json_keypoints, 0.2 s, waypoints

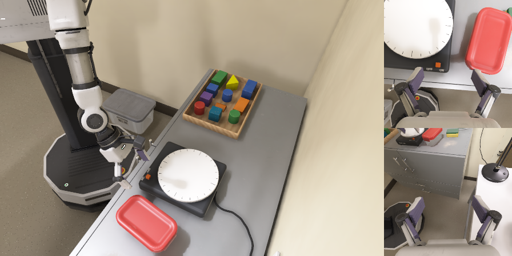R 635 -345 162, 36 75 -56, 89 -46 -6, 96. L 666 222 97, 35 37 -86, 75 -66 2, 96. Camera 1115 200 784, -62 25 -74, 33 94 5
{"right": {"points": [592.7, -434.7, 228.8, 584.1, -317.8, 165.4, 686.8, -371.4, 158.8]}, "left": {"points": [623.5, 177.8, 199.8, 709.1, 183.7, 97.8, 622.5, 260.8, 95.5]}}

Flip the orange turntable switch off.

{"right": {"points": [592.3, -435.1, 228.9, 583.9, -318.3, 165.3, 686.5, -372.0, 158.9]}, "left": {"points": [609.8, 242.5, 203.6, 680.6, 244.8, 90.7, 583.4, 308.1, 90.6]}}
